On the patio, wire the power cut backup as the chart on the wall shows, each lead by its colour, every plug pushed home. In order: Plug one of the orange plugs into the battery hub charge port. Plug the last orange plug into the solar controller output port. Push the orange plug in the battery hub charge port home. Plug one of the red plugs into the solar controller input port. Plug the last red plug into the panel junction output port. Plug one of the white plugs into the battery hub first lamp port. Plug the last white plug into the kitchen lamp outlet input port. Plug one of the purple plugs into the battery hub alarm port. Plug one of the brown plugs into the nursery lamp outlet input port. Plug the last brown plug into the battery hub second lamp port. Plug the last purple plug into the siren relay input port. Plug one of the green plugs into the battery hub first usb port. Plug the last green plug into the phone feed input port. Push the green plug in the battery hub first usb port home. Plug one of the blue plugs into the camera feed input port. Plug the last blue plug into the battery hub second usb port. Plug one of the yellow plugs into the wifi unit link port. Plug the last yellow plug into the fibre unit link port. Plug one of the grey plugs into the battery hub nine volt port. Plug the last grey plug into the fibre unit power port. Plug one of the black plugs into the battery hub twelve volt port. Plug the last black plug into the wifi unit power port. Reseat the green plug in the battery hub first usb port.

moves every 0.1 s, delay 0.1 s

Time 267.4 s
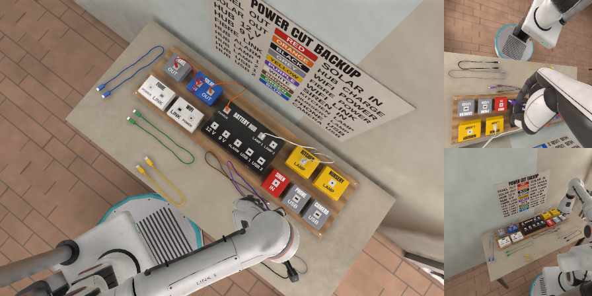C581 R532729242555578531423561483000t524553655i526579657m509563591r486561580l469559573e425660195

R497463506509499493500t501506497i501494497l500501499
R497463507509499493500t500504498i501496498
R498463507509499493500t500505498
R498463507508499493500t500504498l501499501
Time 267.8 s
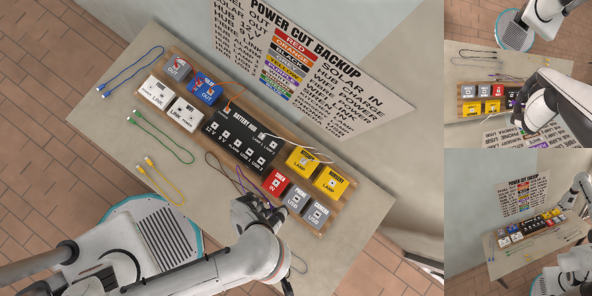C581 R531712246562567541430571491000t525553655i526579657m509564590r486561580l468560572e417658191

R497463507508499493500m500500501r500500501
R494464507508499493500
R493465508509498493500m500499501
R493464510509498493500
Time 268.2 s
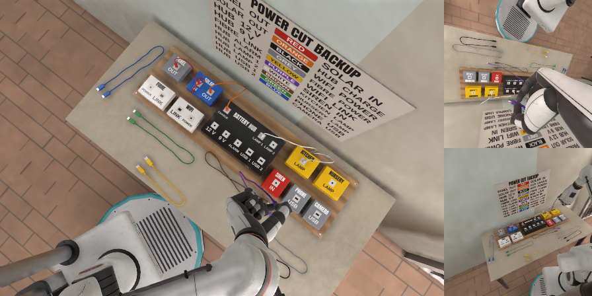C581 R530694249568555549438578499000t524553655i526579657m509564591r486561581l469559573e411657189

R494464509508498493500
R494465509508498492500
R494465508508498493500t501505498
R494465509508497493500t501504498
